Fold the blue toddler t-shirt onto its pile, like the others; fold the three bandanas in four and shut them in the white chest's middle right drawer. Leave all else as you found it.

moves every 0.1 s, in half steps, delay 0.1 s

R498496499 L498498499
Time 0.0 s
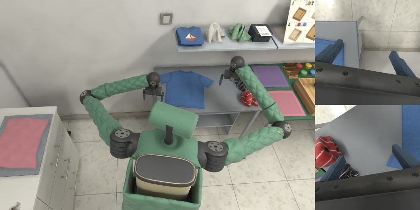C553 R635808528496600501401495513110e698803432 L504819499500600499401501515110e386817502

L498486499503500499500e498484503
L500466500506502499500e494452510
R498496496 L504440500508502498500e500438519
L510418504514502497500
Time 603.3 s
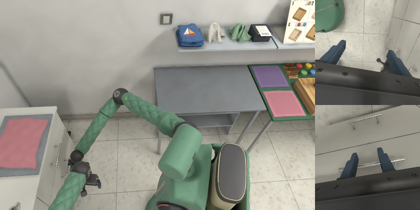C553 R354919416463592492511496401048e449802497 L418823350501600500401501510107e405732233

R566464503501502494511
R562456503501502491500
R559448503501502491511
R556444501501502491500
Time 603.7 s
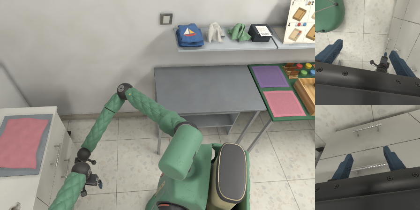C553 R368911417466594493510497401071e455797504 L418823350501600500401501510110e405732233

R551442501501502491509e513462517
R547436501500502493500
R546434502501504491505
R544436501501504491500
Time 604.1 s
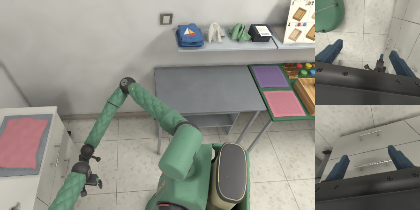C553 R379899417470595494508496400091e460789510 L418823350501600500401501510110e405732233

R539436501500504493506
R538436500500504493500
R536430499501504491505
R533430499501502491500e510464506
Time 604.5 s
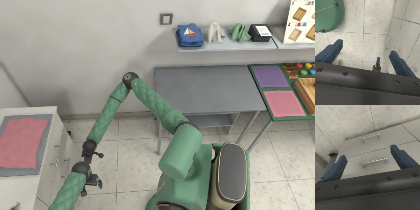C553 R388885418476597495505496400102e465781514 L418823350501600500401501510110e405732233

R529430499501502491503e507460504
R523442498500504493500
R515456498
R509474501
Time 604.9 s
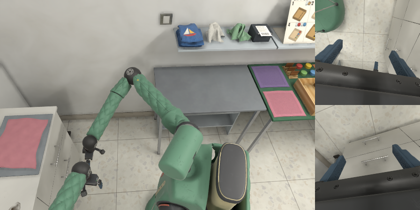C553 R394871417481598495502496400110e468773516 L419823350501600499401501510110e405732233

R504490500501500498500
R501498498
hold
hold
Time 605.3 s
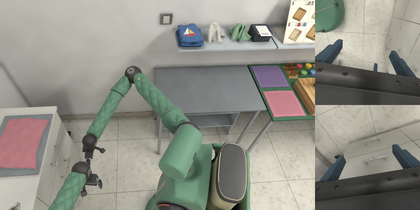C553 R395869417482598496502496400110e468772517 L418823350501600499401501510110e405732233

hold
L503498502
R502496501
hold
hold
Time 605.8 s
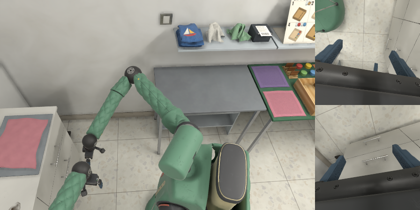C553 R395869417482598496502496400110e468772517 L419823351501600499401501510110e404732233

hold
hold
hold
hold
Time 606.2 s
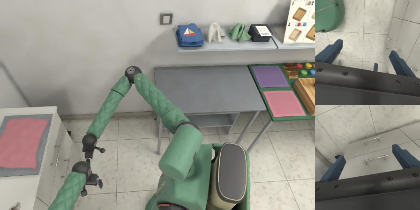C553 R395868418482598496502496400110e469772517 L419823351501600499401501510110e404732233

hold
hold
hold
hold
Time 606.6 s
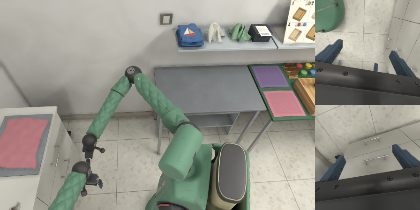C553 R395868418482598496502496400110e469772517 L419823351501600499401501510110e404732233

done
